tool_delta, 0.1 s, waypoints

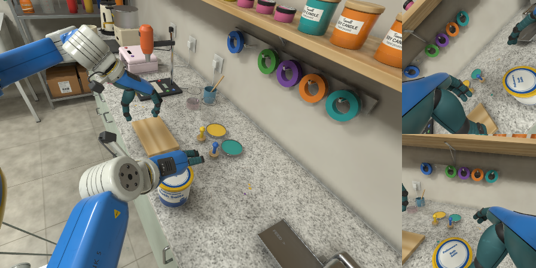R -39 429 366, -12 80 58, 93 -10 34, 96, tips 13 -27 114, 21 122 114, 4 122 115. L -133 394 522, 0 100 0, -90 0 -44, 60, tips 15 -9 125, 21 -84 126, 4 -84 125. Base. Camera 638, 7 65 75, 99 -10 0

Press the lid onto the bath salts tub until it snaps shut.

done
